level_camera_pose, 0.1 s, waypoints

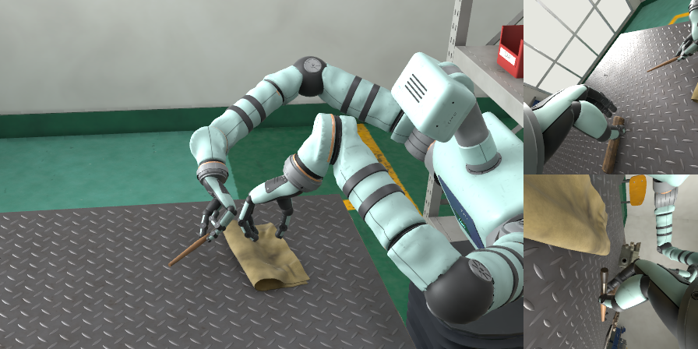R -85 840 1296, -44 68 -59, 78 -3 -62, 1, tips 13 29 104, 14 46 106, 6 38 53. L 28 675 1056, 1 100 0, 100 -1 -2, 26, tips 13 -20 104, 18 -59 105, 3 -58 106. Camera 913, 1 47 88, 100 -3 0
R479710574456568441578497438001t500500500i500500500m500500500 L507669514501600500600499498026t500500500i500500500m500500500

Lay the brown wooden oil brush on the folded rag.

R484710578471568433590496458000t501510497i502489496 L507669514500600501600500498027i500499500
